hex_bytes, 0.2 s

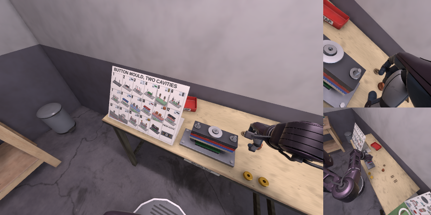R 312 391 209, 0 100 0, 43 0 90, 22, tips 13 15 91, 13 64 92, 5 37 62, -9 34 55, -18 33 50. Base. Camera 562, 0 72 69, 100 0 0

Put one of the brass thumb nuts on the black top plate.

6897198EA7F77FA7ADB99800800800800800800800800800800800800800800800800800800
